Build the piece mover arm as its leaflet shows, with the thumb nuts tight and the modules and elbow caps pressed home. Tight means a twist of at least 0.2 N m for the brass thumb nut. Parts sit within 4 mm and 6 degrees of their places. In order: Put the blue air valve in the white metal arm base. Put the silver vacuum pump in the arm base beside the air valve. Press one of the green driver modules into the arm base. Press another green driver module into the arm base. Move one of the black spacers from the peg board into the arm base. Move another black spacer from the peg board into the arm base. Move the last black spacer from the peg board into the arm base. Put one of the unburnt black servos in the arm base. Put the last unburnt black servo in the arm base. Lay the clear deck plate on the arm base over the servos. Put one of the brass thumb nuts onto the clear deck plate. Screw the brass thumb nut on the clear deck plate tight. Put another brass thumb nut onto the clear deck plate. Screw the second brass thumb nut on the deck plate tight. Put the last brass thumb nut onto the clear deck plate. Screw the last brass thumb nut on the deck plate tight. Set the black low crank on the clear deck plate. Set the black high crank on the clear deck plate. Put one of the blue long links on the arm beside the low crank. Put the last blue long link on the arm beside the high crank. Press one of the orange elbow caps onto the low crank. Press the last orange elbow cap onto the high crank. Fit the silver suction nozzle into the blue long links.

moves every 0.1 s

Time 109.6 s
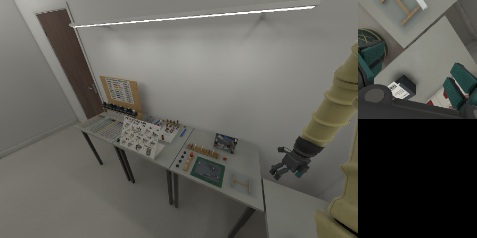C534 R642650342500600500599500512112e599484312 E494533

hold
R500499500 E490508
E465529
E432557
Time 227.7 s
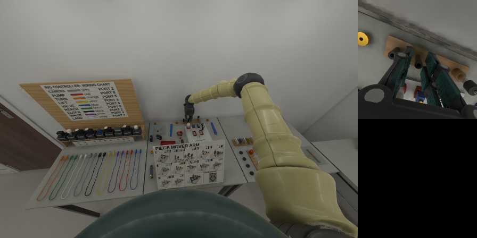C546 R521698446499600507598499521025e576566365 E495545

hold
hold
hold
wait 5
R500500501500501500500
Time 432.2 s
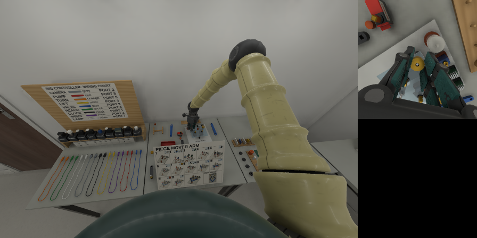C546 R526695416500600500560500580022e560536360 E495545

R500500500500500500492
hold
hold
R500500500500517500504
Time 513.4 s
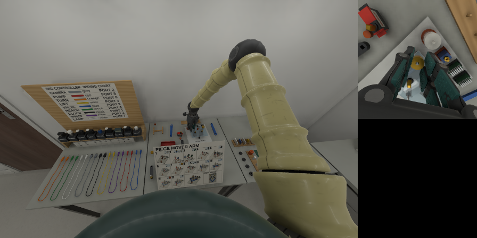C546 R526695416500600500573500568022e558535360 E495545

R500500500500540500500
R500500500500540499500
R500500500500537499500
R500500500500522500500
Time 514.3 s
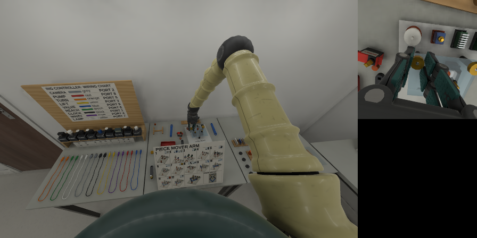C546 R526695416500600500600500502022e548533359 E495545

hold
R500500500500500500514
R500500500500500500509
hold
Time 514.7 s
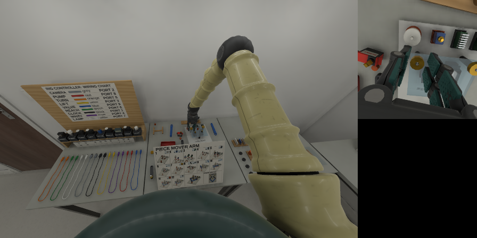C546 R526695416500600500600500502030e548533359 E495545

hold
R500499500500491500500
R499500500500475500500
R500500500500464500500e521505502
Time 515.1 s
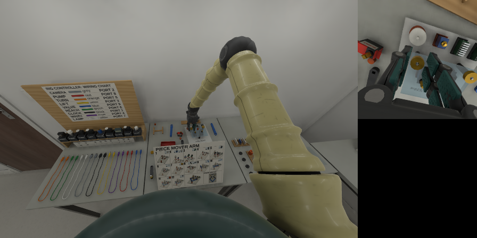C546 R526695416500600499596500526031e551534360 E495545

R500500500500461500500
R500500500500461500500
R499500499500461500500
R499500500500470500500
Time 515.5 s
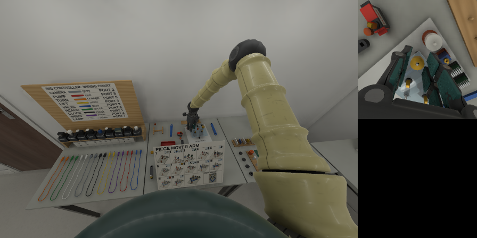C546 R526695416500600500566500576031e560536360 E495545

R500500500500486500500
hold
hold
R500499500500501500486
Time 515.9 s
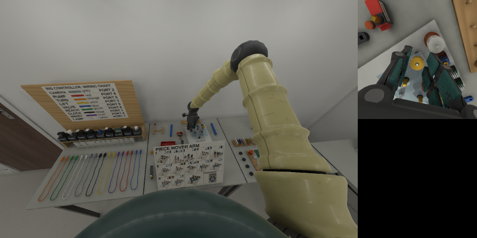C546 R526695416500600500560500580031e562537361 E495545

R500499500
hold
hold
hold
R500500500500500500492
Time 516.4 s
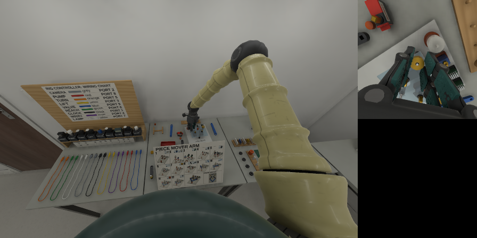C546 R526695416500600499560500580022e562536361 E495545

hold
hold
R500500500500517500500e494497499
R500500500500534500500
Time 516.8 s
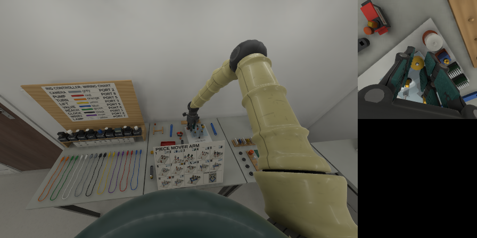C546 R526694416500600499573500568022e561536360 E495545

R500500500500539500500
R500500499500538500500
R500499499500528499500
R500499499500518499500
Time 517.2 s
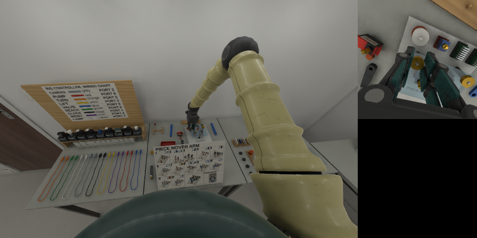C546 R526694416500600500597500526022e553534360 E495545

R500500500500514500500
R500500500500514500500
R500500500500513500500
R500500500500512500500
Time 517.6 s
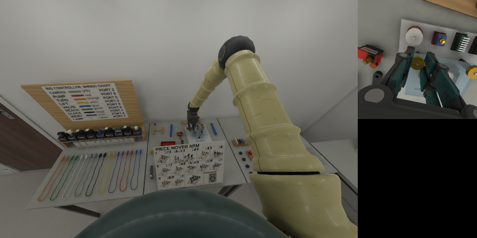C546 R526694416500600500600500508022e549533359 E495545

R500500500500508500500
hold
hold
hold
R500500500500500500504
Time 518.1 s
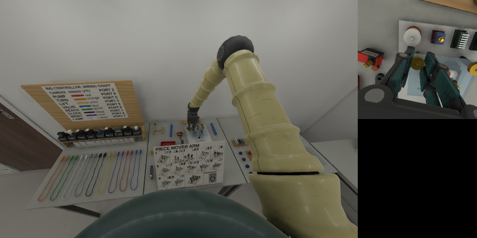C546 R526694416500600500600500501022e548533359 E495545

hold
hold
hold
R500500500500500500515
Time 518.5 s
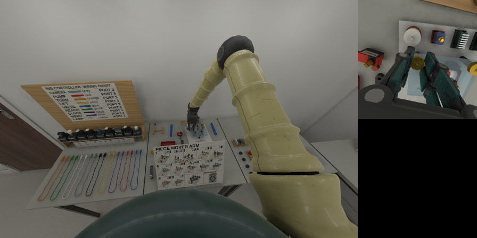C546 R526694416500600500600500501022e548533359 E495545

R500500500500500500509
hold
hold
R500499500500491500500
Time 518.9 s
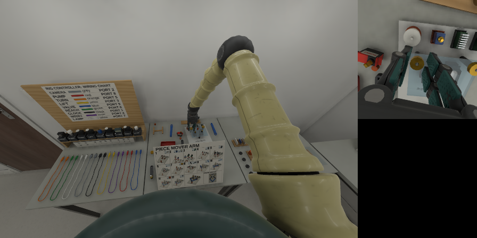C546 R526695416500600500600500501031e548533359 E495545

R500500500500475500500
R500500500500464500500
R499500500500461500500
R500500500500462500500
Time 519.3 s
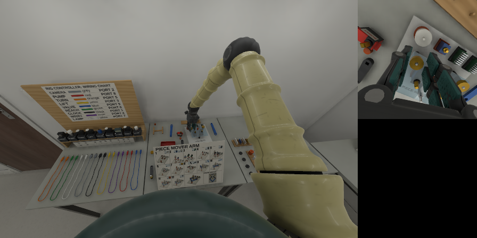C546 R526694416500600499588500547031e555534360 E495545

R499500499500461500500
R500500499500470500500
R500500500500487500500
R499500500500497500500
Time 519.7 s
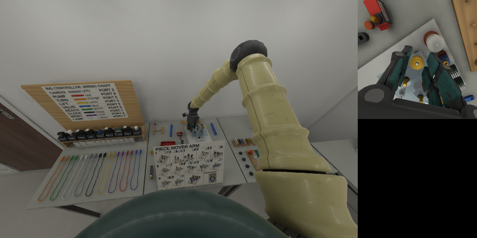C546 R526695416500600499561500579031e561536360 E495545

hold
hold
R501499500500501500469
hold
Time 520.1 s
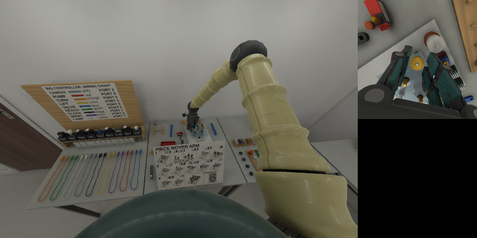C546 R526695416500600499561500579030e561536360 E495545

hold
R500500500
hold
hold
R499500500500503500500
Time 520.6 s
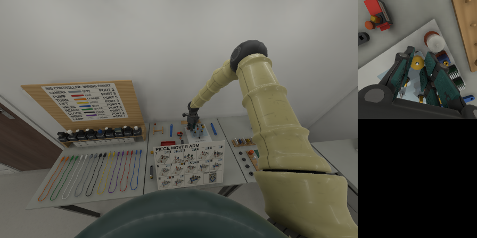C546 R526694416500600499561500579022e561536361 E495545

R499500500500506500500
R499500500500507500500
R500500500500507500500
R500500500500507500500
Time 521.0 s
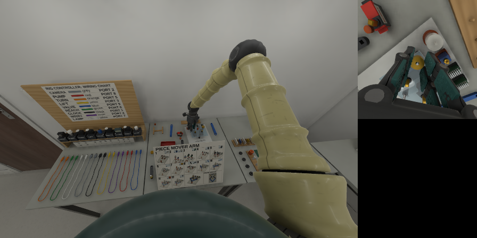C546 R526694416500600499568500573022e560536360 E495545

R499500500500507500500
R499500500500505500500
R499500500500503500500
R499500500500503500500
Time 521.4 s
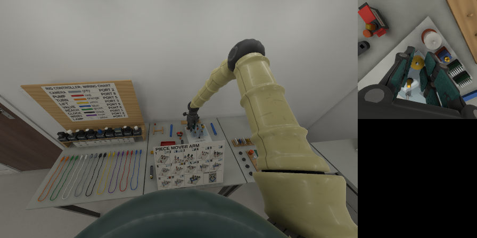C546 R526694416500600499573500568022e559535360 E495545

R499500500500503500500
R499500500500503500500
R499500500500503500500
R499500500500503500500
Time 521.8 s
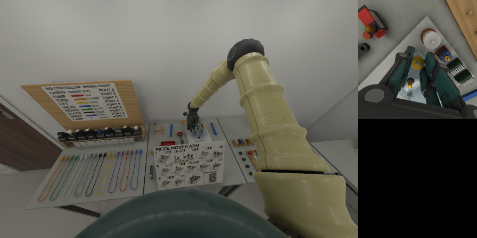C546 R526694416500600499575500566022e558535360 E495545

hold
R499500500500502500500
R499500500500503500500
R499500500500503500500
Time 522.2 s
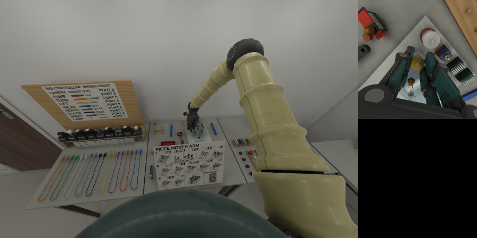C546 R526695416500600499578500563022e558535360 E495545

R499500500500503500500
R499500500500505500500
R499500500500507500500
R499499501500507500500e500499500
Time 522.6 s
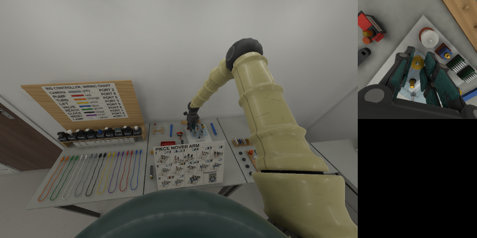C546 R526695416500600499582500557022e556535360 E495545

R499499501501507500500
R500499501501507500500
R500499501500507500500
R500499501500508500500
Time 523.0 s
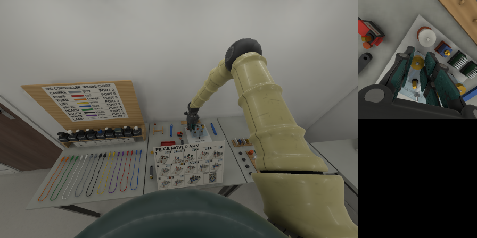C546 R526695416500600499587500549022e556535360 E495545

R500499501500508500500
R499499501500507500500
R499499501500507500500
R499499501500508500500
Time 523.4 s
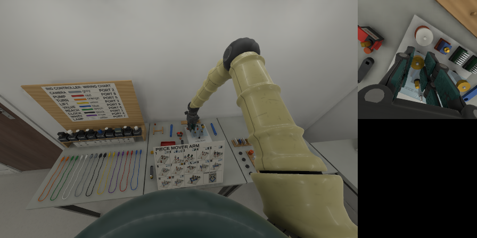C546 R526695416500600499592500540022e554535360 E495545

R499499501500508500500
R499499501501507500500
R499499501501507500500
R499499501500508500500
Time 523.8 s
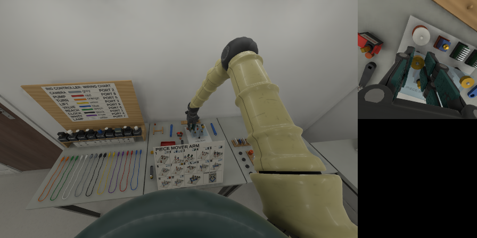C546 R526695416500600499595500530022e552534360 E495545

R499499501500508500500
R499499501500507500500
R499499501500507500500
R499499501501508500500
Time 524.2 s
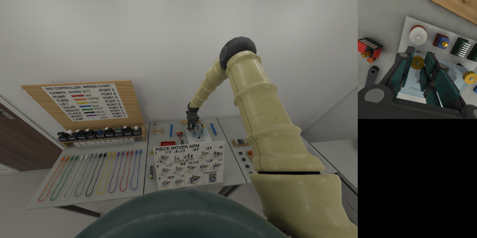C546 R526695416500600499598500520022e550534360 E495545

R499499501501508500500
R499499501500507500500
R499499501500507500500
R500499501500508500500
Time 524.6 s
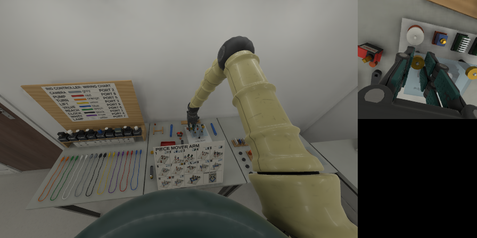C546 R526695416500600499600500510022e549533359 E495545

R500499501500508500500
hold
hold
R499499501501501500514
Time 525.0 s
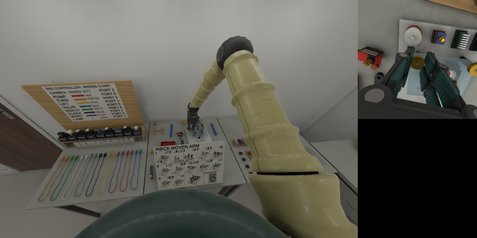C546 R526695416500600499600500503022e548533359 E495545

R499499501501501500509
hold
hold
R501500499500497500500
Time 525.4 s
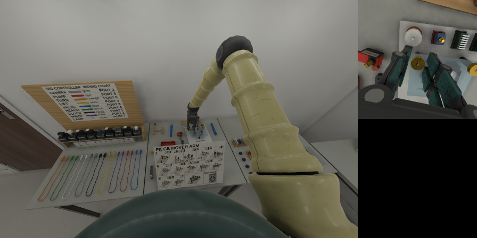C546 R526695416500600500600500502031e547533359 E495545

R501500499500483500500
R500499500500469500500
R501499500500463500500
R500500500500462500500
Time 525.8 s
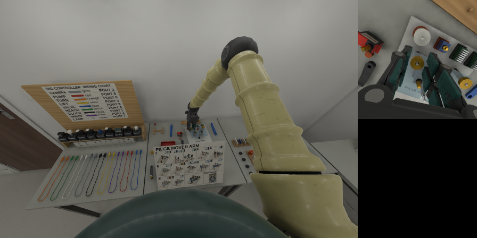C546 R526695416500600500591500541031e553534360 E495545

R500500500500462500500e526508502
R500500499499465500500
R500500499500479500500
R500500500500493500500
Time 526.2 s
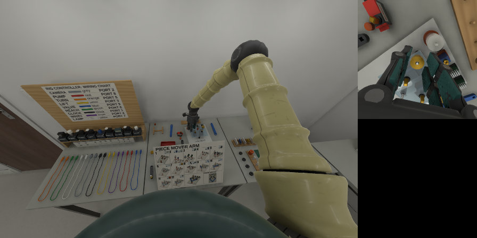C546 R526695416500600500562500578031e562536360 E495545

hold
hold
hold
R500500500500500500469
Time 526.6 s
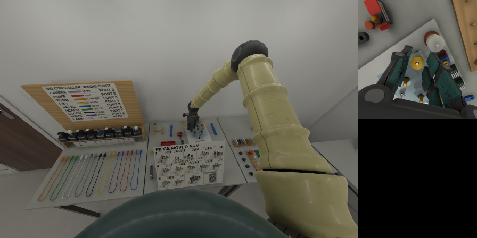C546 R526695416501600499562500579031e562537361 E495545

hold
hold
hold
hold
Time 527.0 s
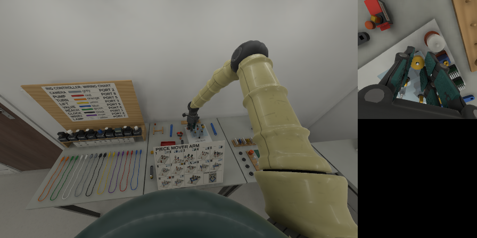C546 R526695416501600499561500579022e562537361 E495545

hold
R500499500500504500500
R500499500500507500500
R500499500500507500500
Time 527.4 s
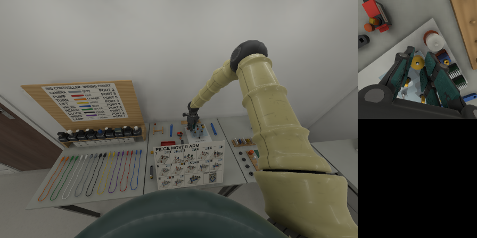C546 R526695416501600499565500576022e561536360 E495545

R500499500500507500500
R500500500500508500500
R500500500500508500500
R500500500500506500500
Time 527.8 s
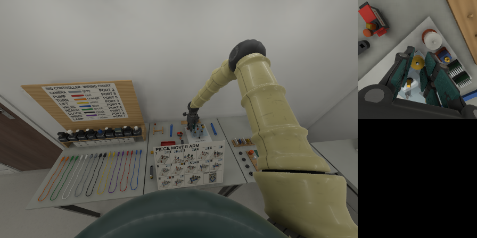C546 R526695416500600499573500569022e560536360 E495545

R500500500500504500500
R500500500500503500500
R500500500500503500500
R500500500500503501500
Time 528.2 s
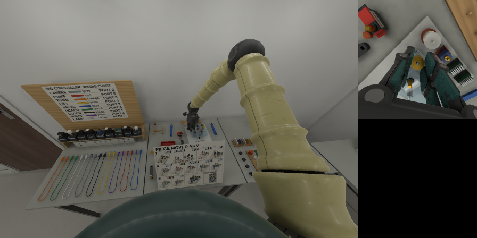C546 R526695416501600499575500566022e559536360 E495545

R500500500500503501500
R500500500500505500500
R500500501500507500500
R500500501500508500500
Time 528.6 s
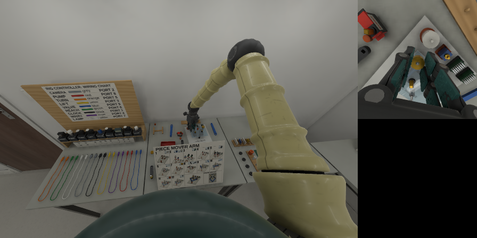C546 R526695416500600499580500560022e559535360 E495545

R500500501500508500500
R500500501500508500500
R500500501500507500500
R500500501500507500500
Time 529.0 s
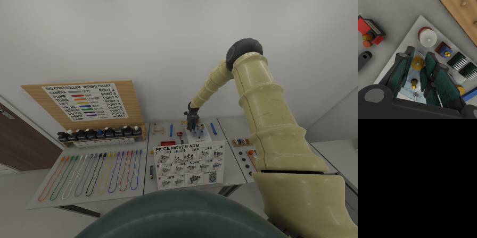C546 R526695416500600499585500552022e557535360 E495545

R500500501500508500500
R500500501500508500500
R499500501500508500500
R499500501500508500500
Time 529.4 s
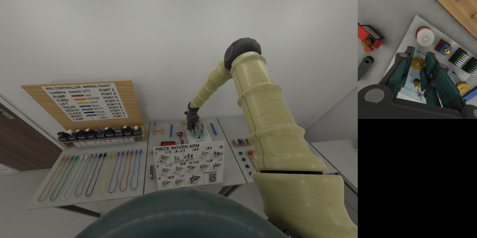C546 R526695416500600499591501543022e555535360 E495545

R499500500500508500500
R499500500501508500500
R499500500501508500500
R500499500500508500500
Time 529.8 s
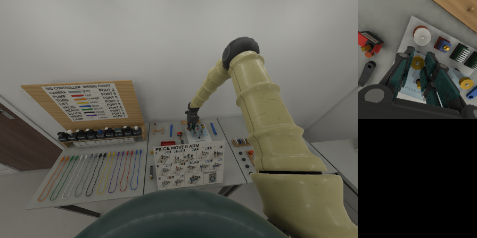C546 R526695416500600500595500532022e553534360 E495545

R500499500500507500500
R500499500500507500500
R500499500500508500500
R500500500500508500500
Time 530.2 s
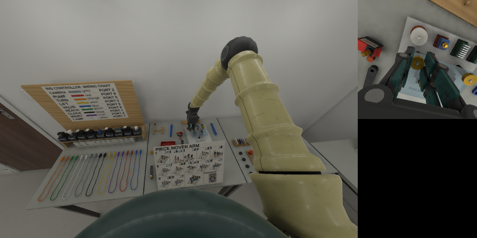C546 R526695416500600500597501523022e552534360 E495545

R500500500500507500500
R500500500500506500500
hold
R500500500500503500500
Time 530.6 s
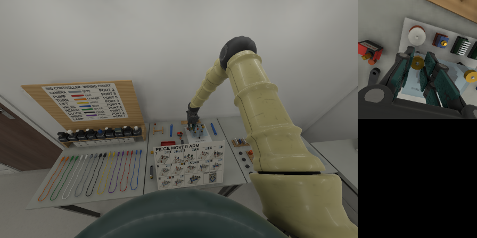C546 R526695416499600500599501517022e551533360 E495545

R500500500500504500500
R500500500500504500500
R499500500500503500500
R500500500500503500500
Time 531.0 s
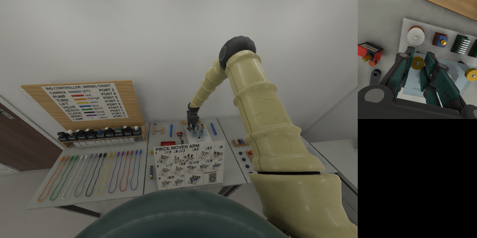C546 R526695416499600500599501513022e550533360 E495545

R500500500500504500500
hold
R500500500500503500500
R500500500500504500500
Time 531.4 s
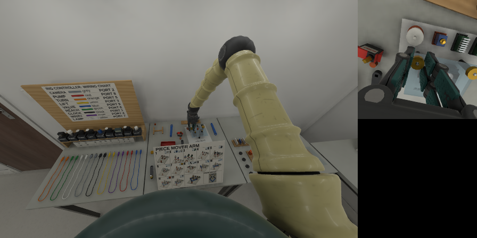C546 R526695416499600500600501510022e549533359 E495545

hold
R500500500500502500500
hold
hold
R500500500500501500515
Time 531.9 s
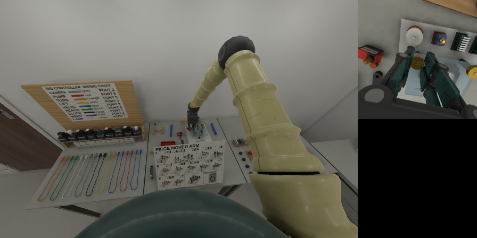C546 R526695416499600500600501508022e549533359 E495545

R499499500500501500510
hold
hold
hold
hold
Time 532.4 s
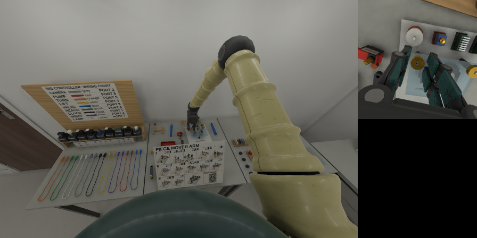C546 R526694416499600500600501507032e549533359 E495545

R500494500
R500484500
R492477494
R478478485
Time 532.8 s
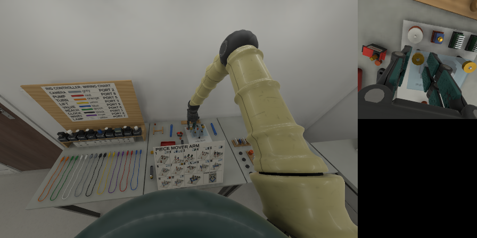C546 R525690416499600500600501507032e548528357 E495545

R466483479500499499500
R460493474
R458499473500499500504
R458500474e470494492
